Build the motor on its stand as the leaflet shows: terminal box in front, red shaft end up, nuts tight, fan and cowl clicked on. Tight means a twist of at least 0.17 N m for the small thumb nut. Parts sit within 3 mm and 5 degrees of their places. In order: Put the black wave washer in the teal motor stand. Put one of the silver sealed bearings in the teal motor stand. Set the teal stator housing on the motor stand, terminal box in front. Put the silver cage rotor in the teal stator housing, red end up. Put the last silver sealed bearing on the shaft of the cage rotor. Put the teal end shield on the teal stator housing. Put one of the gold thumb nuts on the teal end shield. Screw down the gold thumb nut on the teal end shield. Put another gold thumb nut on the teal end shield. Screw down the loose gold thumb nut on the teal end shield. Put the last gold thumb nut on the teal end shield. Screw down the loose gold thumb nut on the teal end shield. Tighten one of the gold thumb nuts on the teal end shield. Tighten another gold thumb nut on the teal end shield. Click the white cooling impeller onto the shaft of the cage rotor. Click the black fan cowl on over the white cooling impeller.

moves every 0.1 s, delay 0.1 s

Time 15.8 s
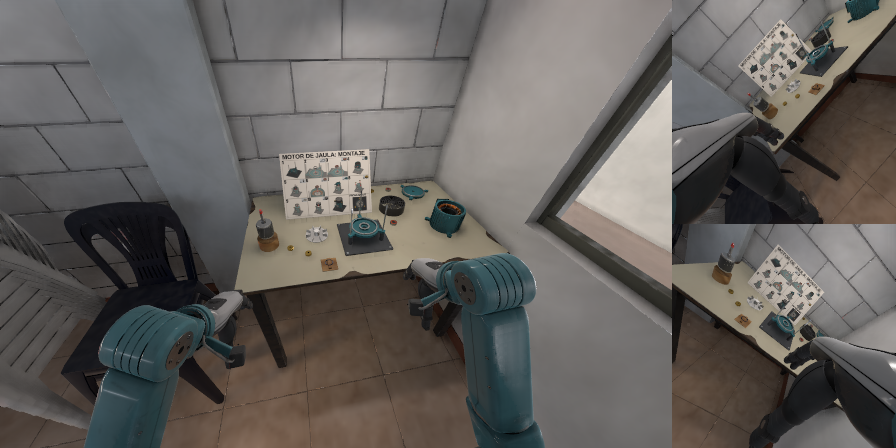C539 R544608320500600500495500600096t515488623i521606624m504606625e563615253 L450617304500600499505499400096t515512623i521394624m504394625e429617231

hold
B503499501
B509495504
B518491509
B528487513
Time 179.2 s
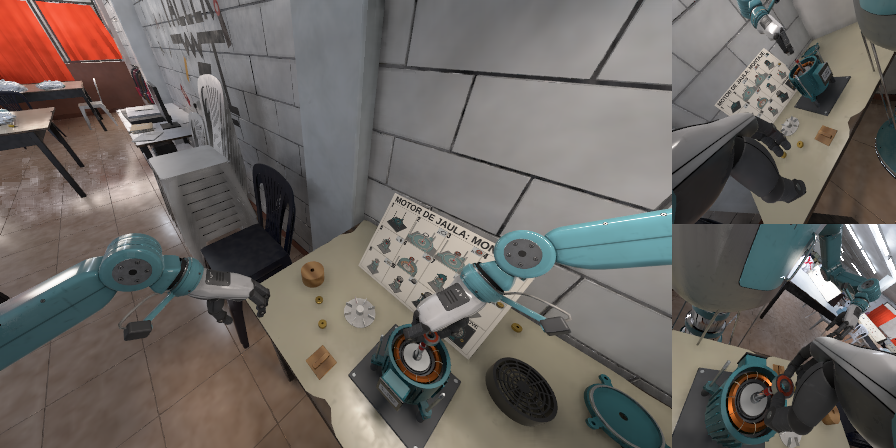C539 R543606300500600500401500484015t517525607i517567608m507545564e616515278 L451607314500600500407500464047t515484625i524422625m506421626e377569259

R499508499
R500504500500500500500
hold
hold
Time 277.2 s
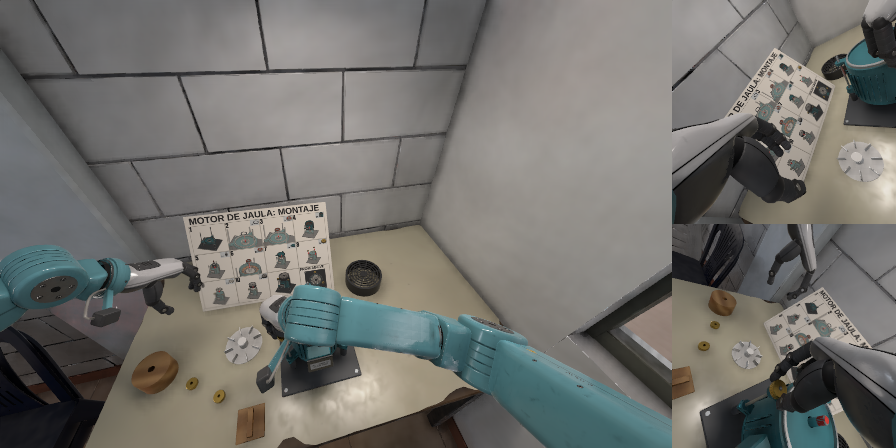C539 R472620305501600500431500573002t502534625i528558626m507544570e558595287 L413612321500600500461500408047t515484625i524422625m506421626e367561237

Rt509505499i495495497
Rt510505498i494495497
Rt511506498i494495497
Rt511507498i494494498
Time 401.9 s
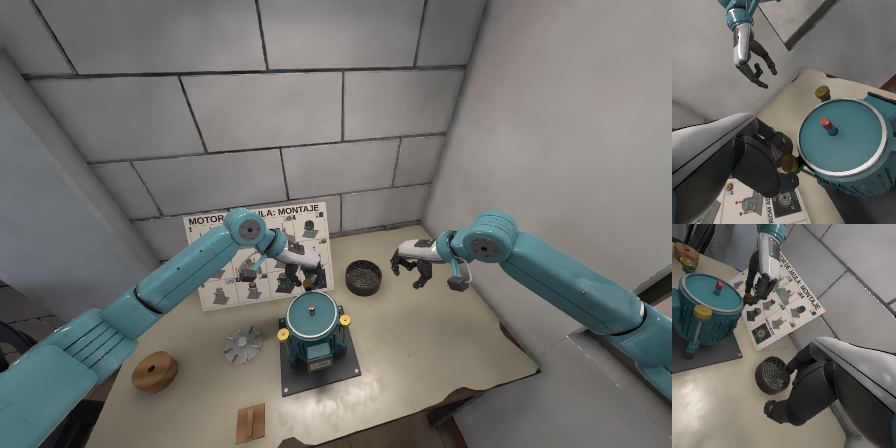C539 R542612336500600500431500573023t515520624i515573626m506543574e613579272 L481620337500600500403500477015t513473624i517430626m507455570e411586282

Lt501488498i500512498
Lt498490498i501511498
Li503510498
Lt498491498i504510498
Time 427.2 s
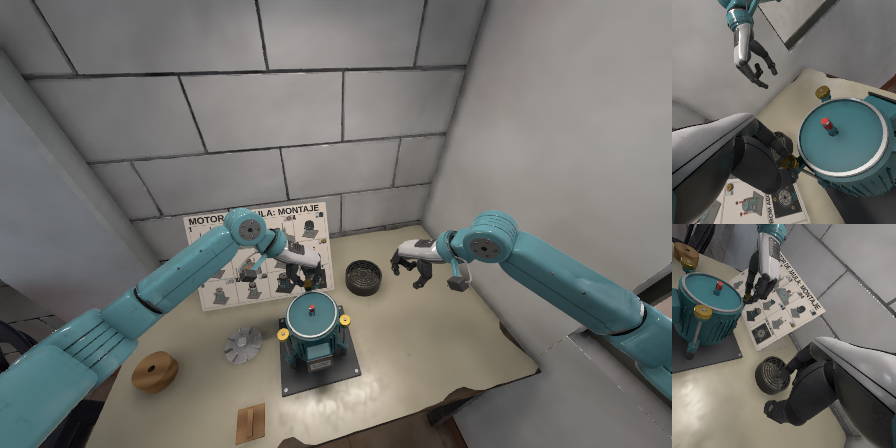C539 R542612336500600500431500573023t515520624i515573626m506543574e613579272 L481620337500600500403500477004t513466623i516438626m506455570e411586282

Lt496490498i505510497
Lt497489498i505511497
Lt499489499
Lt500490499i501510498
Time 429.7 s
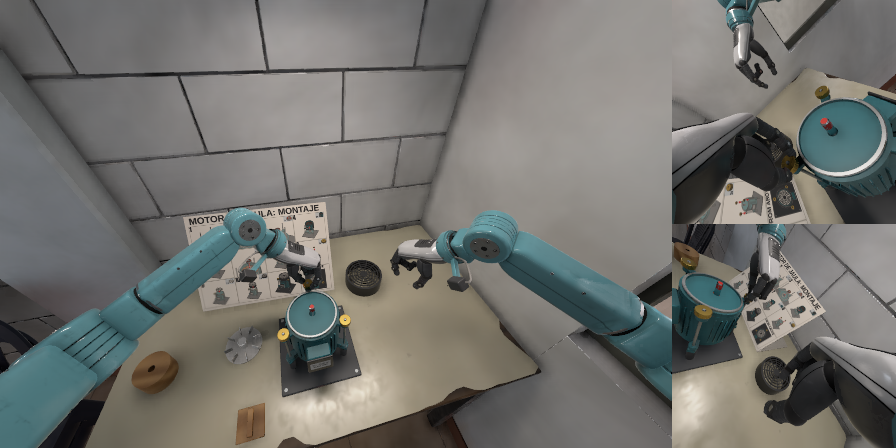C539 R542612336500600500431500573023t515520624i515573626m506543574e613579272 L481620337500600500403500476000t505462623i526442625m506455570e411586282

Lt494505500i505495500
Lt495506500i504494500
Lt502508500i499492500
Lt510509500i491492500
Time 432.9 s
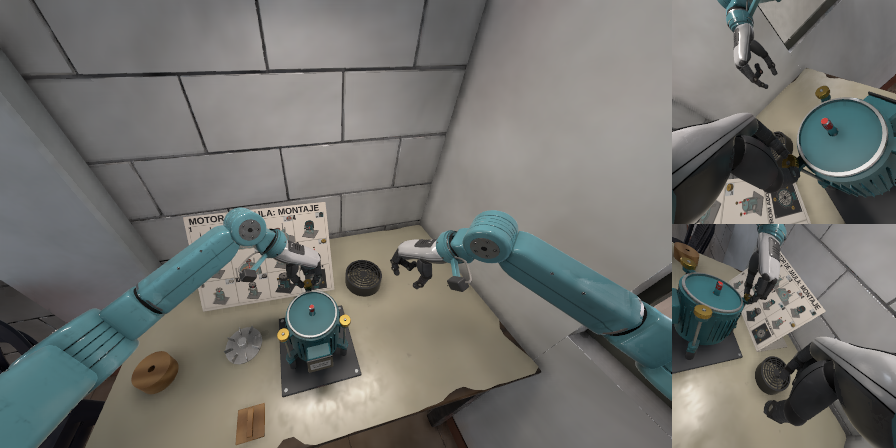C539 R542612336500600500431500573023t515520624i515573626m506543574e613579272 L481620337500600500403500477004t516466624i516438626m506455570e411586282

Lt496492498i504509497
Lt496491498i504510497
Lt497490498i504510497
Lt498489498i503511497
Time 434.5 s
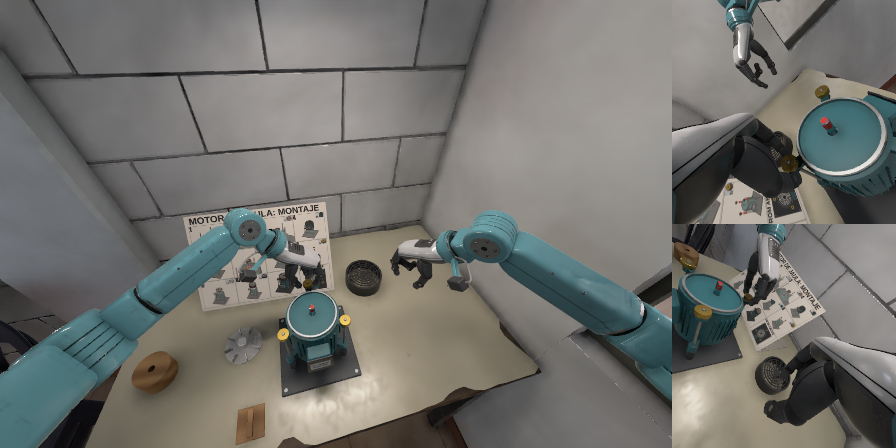C539 R542612336500600500431500573023t515520624i515573626m506543574e613579272 L481620337500600500403500477014t516472624i515432626m506455570e411586282

Lt498490497i502512497
hold
Lt497490497i504511497
Lt496489497i505512497
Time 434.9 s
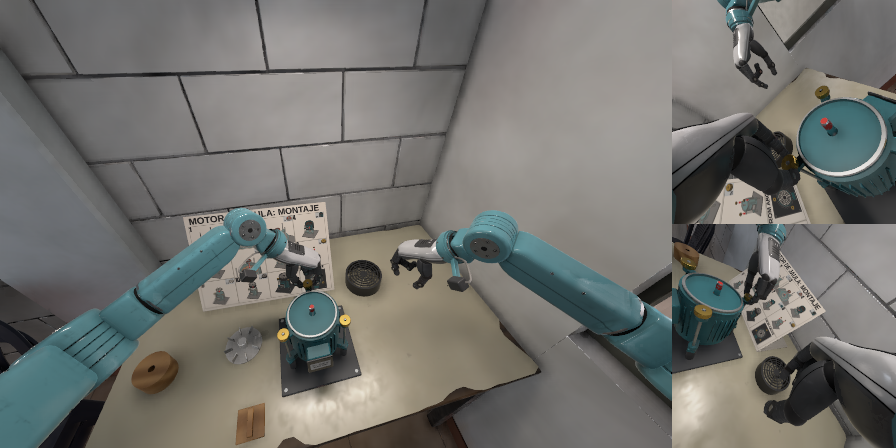C539 R542612336500600500431500573023t515520624i515573626m506543574e613579272 L481620337500600500403500477008t515468624i515435626m506455570e411586282

Lt496490498i505510497
Lt496490498i504510497
Lt496489498i503511497
Lt498489499i502511498
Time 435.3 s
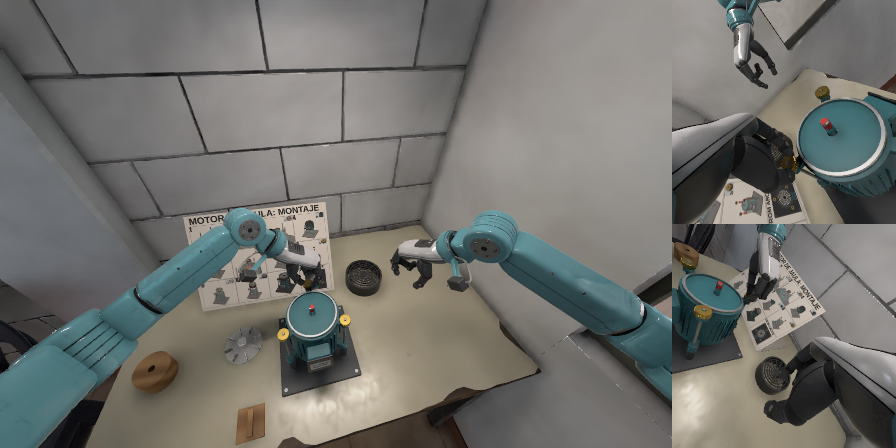C539 R542612336500600500431500573023t515520624i515573626m506543574e613579272 L481620337500600500403500476001t508464623i523440625m506455570e411586282

Lt500490499
Lt495502501i504499501
Lt494504500i505496500
Lt495505500i505494500
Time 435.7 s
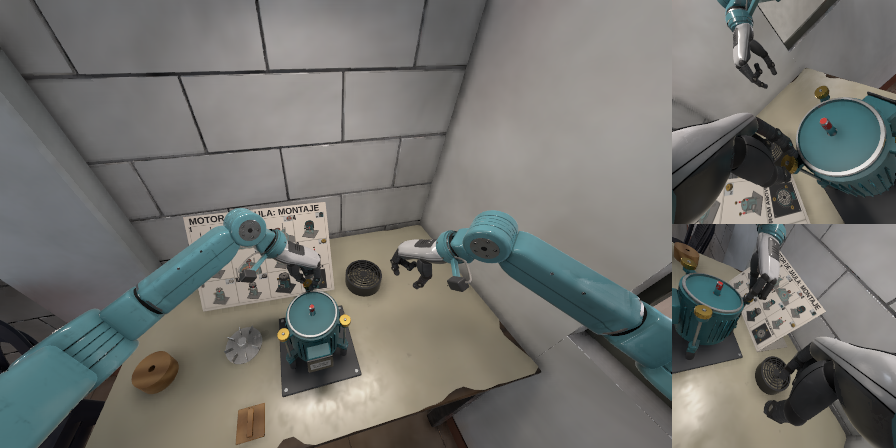C539 R542612336500600500431500573023t515520624i515573626m506543574e613579272 L481620337500600500403499477000t502462624i528442626m506455570e411586282

Lt500507500i500493500
Lt508509500i492492500
Lt515508500i486493500
Lt515506500i486495500
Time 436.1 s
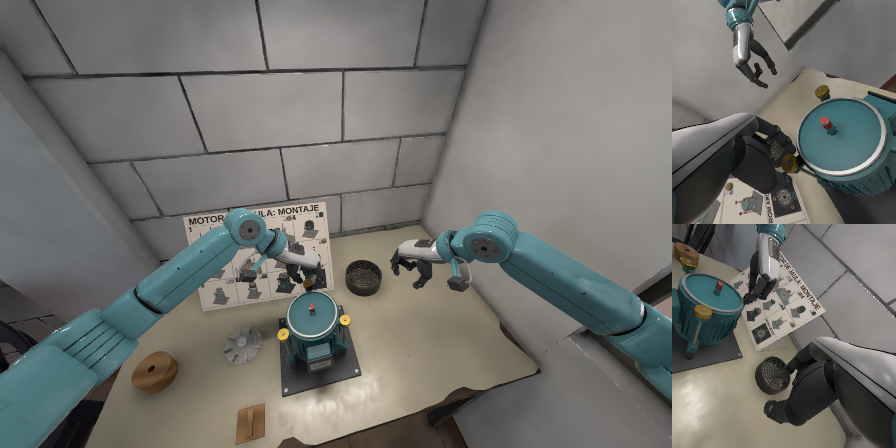C539 R542612336500600500431500573023t515520624i515573626m506543574e613579272 L481620337500600500403500477011t504470624i526433626m506455570e411586282

Lt510500500i492501500
Lt504492499i497508499
Lt501487498i501513498
Lt498488498i502513498
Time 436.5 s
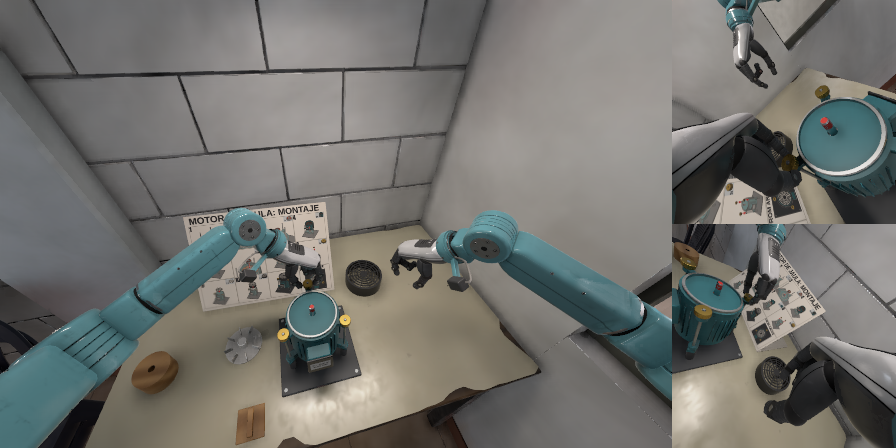C539 R542612336500600500431500573023t515520624i515573626m506543574e613579272 L481620337500600500403500477009t516470624i515434625m506455570e411586282

hold
Lt498493498
hold
Lt499493498i502508498
Li502508497
Lt499493498i502509497
Li502509497
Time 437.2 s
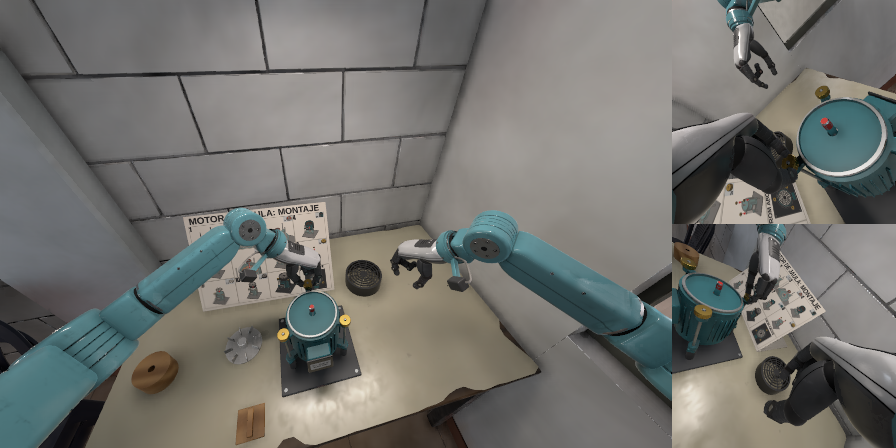C539 R542612336500600500431500573023t515520624i515573626m506543574e613579272 L481620337500600500403500476004t513466623i517438626m506455570e411586282

hold
Lt500503501i502497501
Lt499506501i501495501
Lt499508500i501493500
Lt500506500
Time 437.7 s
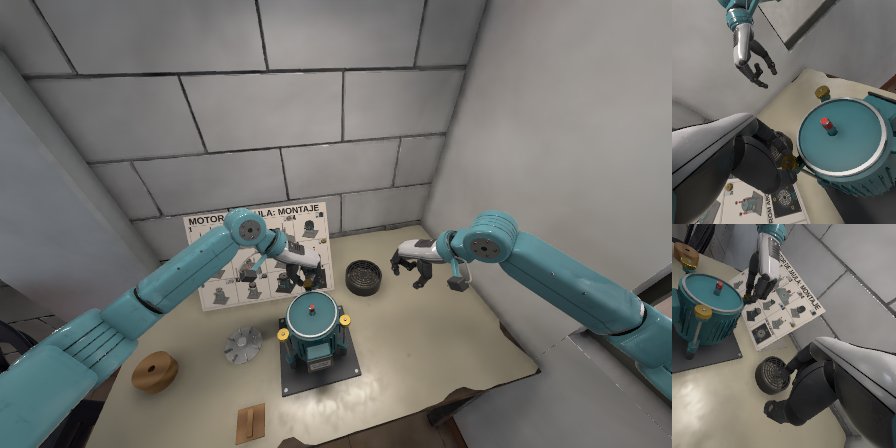C539 R542612336500600500431500573023t515520624i515573626m506543574e613579272 L481620337500600500403499477008t511468624i519435626m506455570e411586282

Lt503504500i498497500
Lt505502500i496498500
Lt506501500i495499500
Lt504499500i497502500
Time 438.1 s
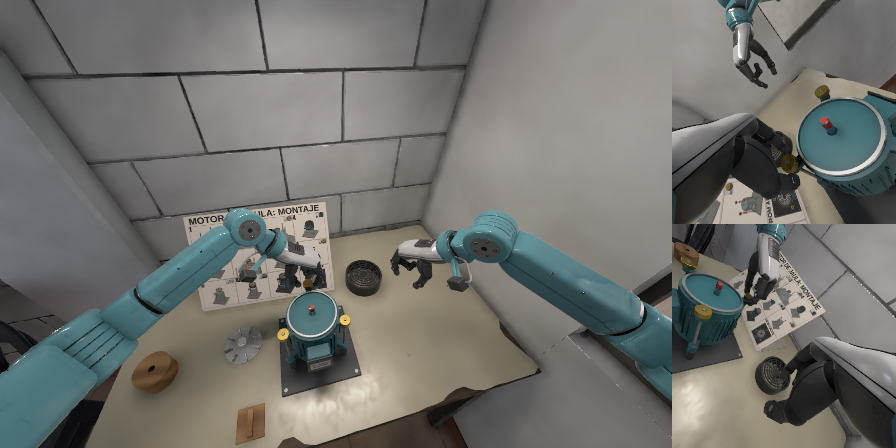C539 R542612336500600500431500573023t515520624i515573626m506543574e613579272 L481620337500600500403499477016t513474624i518430626m506455570e411586282

Lt502494499i499506499
Lt501488498i501512498
Lt500486498i501514498
Lt498490498i502511498
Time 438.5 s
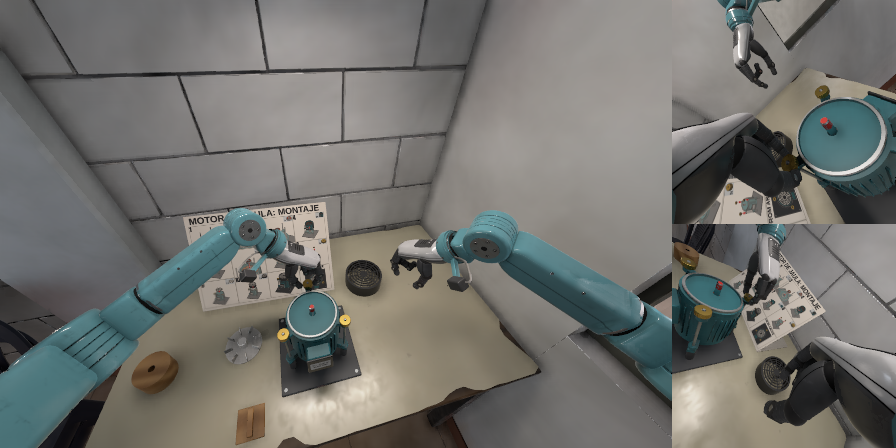C539 R542612336500600500431500573023t515520624i515573626m506543574e613579272 L481620337500600500403500477010t517470623i515434625m506455570e411586282

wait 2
Lt499493498
hold
Lt500494498
hold
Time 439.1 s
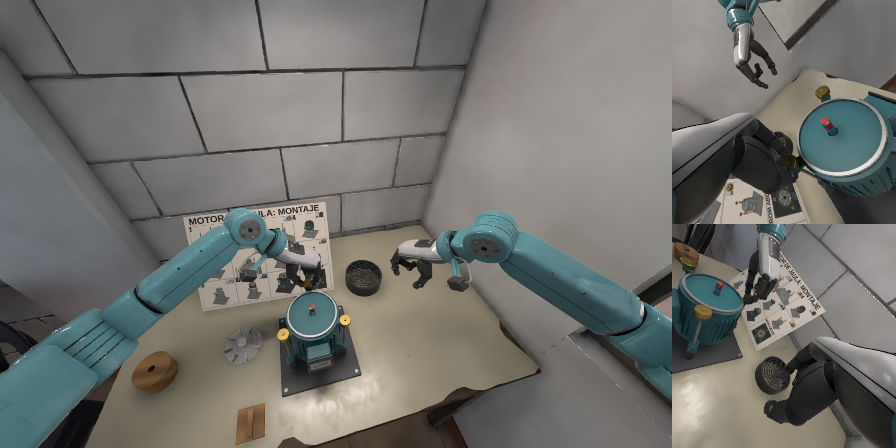C539 R542612336500600500431500573023t515520624i515573626m506543574e613579272 L481620337500600500403500477004t514466623i516438625m506455570e411586282

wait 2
Lt503496499i500505499
Lt502503501i499498500
Lt502508501i499493500
Lt501508501i499493500
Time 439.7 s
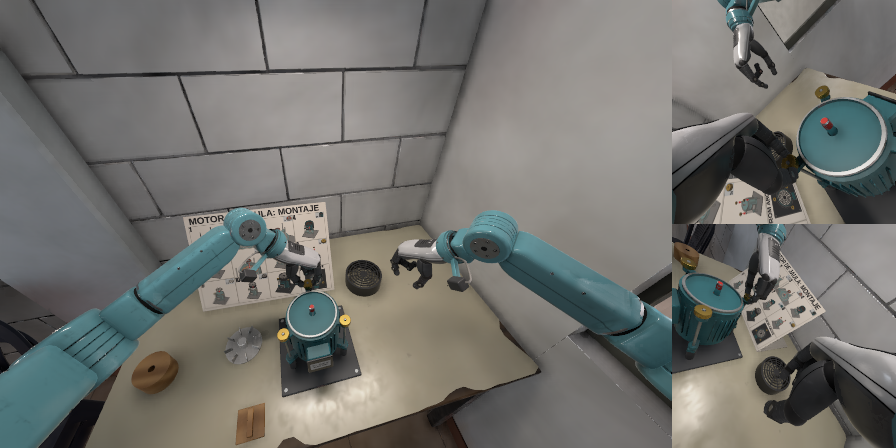C539 R542612336500600500431500573023t515520624i515573626m506543574e613579272 L481620337500600500403500477005t515466623i516437626m506455570e411586282

hold
Li500498500
hold
hold
Li500501500m500500502
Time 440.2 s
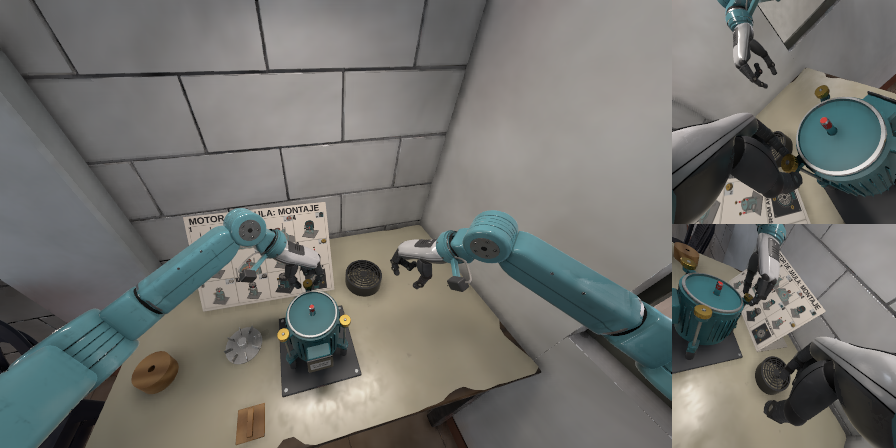C539 R542612336500600500431500573023t515520624i515573626m506543574e613579272 L481620337500600500403500477016t516474624i515430626m506455571e411586282

Lt499501500
Lm500500502
Lt500496500i500505500m500501503
Lt500496500i500506500
Li500506500
Lt500497500i500500499
Lt500497500
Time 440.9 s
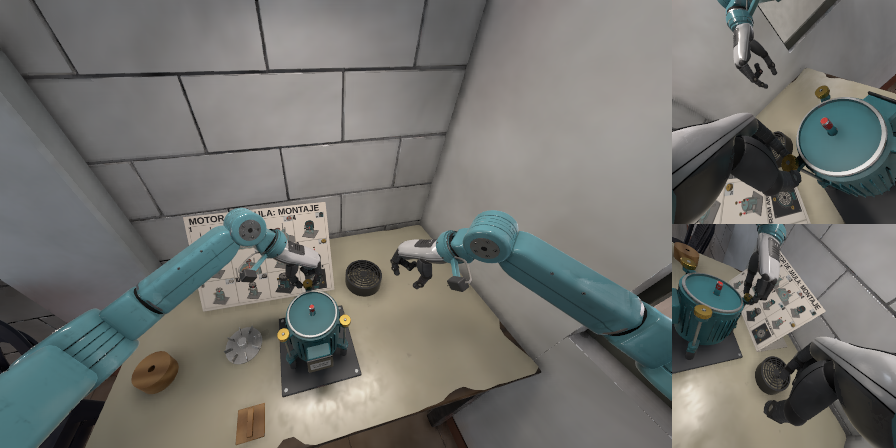C539 R542612336500600500431500573023t515520624i515573626m506543574e613579272 L481620337500600500403500477010t515471624i515435626m506456574e411586282

Lt500497500i500498500
Lt500496500
Li500499500
Lt500501500i500501500
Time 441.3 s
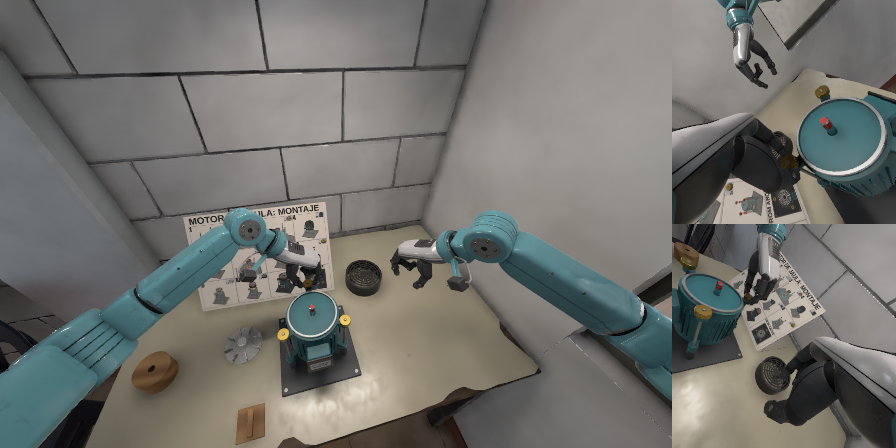C539 R542612336500600500431500573023t515520624i515573626m506543574e613579272 L481620337500600500403500477008t515468624i515433626m506456574e411586282

Lt500497499i500505499m500500499
Lt500493498i501509498m500500497
Lt500492498i501510498
Lm500500497
Lt501492498m500500497
Lm500500497
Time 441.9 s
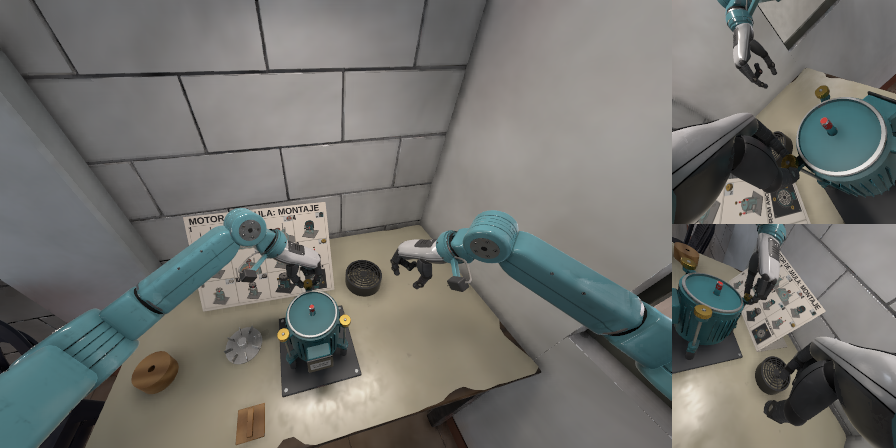C539 R542612336500600500431500573023t515520624i515573626m506543574e613579272 L481620337500600500403500477006t515467624i515435625m506456571e411586282

Lt501491498i501509498m500500497
Lm500500497
Lm500500497
Lm500500497
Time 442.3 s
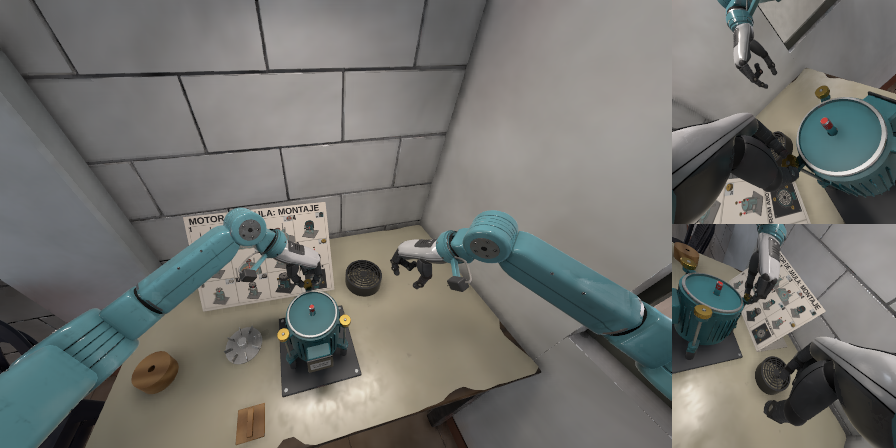C539 R542612336500600500431500573023t515520624i515573626m506543574e613579272 L481620337500600500403500477004t515465624i515437625m507456568e411586282

Li501509497m500500497
hold
Lt501491497m500499498
hold
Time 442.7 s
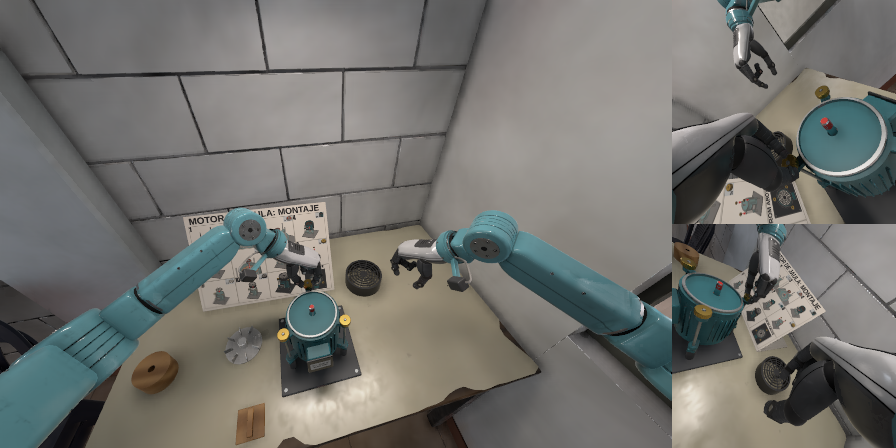C539 R542612336500600500431500573023t515520624i515573626m506543574e613579272 L481620337500600500403500477004t515465624i515438625m507456564e411586282

Lt501490497i502510497m500500501
Lt500499499i500501499m500501502
Lt500505500i500495500m500501503
Lm500500503
Lt501503500m500500503
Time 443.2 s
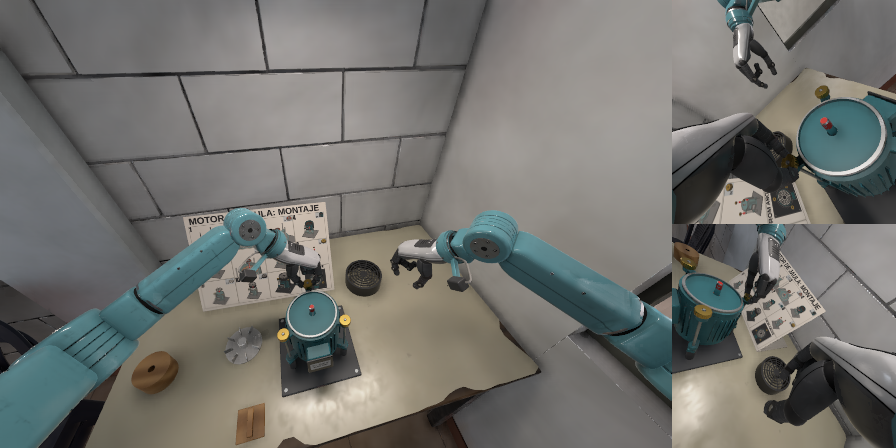C539 R542612336500600500431500573023t515520624i515573626m506543574e613579272 L481620337500600500403500477006t514467624i515436625m507456565e411586282

hold
Lt501501500i499500500m500500502
Lt501498500i500502500
Lt501493499i501507499
Lt501488498i502512498m500500501
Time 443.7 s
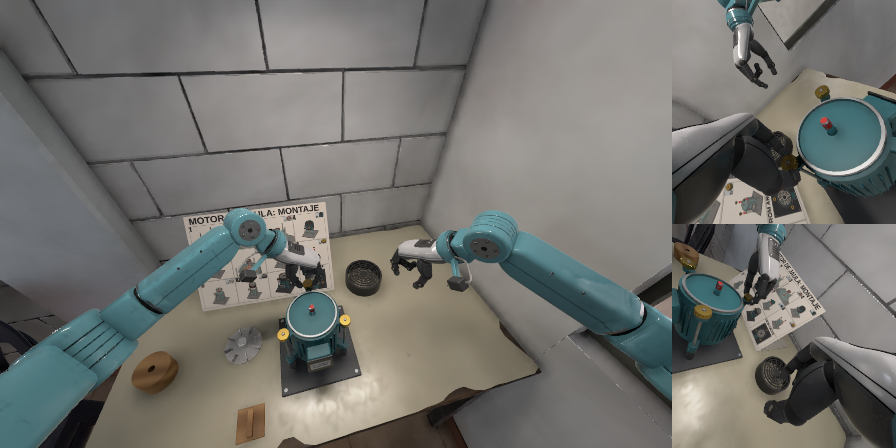C539 R542612336500600500431500573023t515520624i515573626m506543574e613579272 L481620337500600500403500477010t515470624i515433625m507456569e411586282

Lt501486497i502514497
Lt498489497
Lm500500501
Lt498489497i503511497
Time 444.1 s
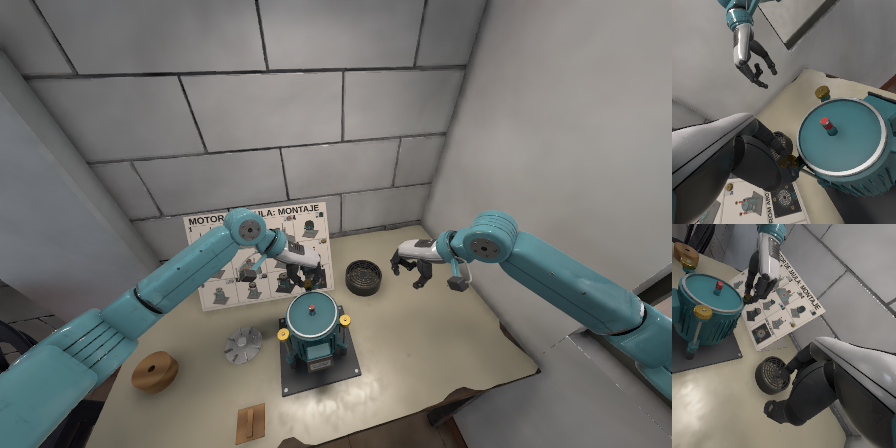C539 R542612336500600500431500573023t515520624i515573626m506543574e613579272 L481620337500600500403500477003t514465624i516438625m507456570e411586282

Lt498488497i504512496
Lt498487497
Li503513496
Lt499486498i502513497
